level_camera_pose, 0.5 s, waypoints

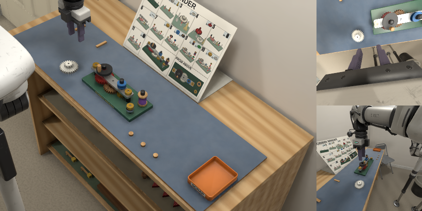R -227 1029 1310, 0 100 0, 72 0 -69, 40. Base. Camera 1235, 4 72 69, 100 -5 0
R443757578500600500572500431040 B500500500

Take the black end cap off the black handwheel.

R449761576500600500572500431036
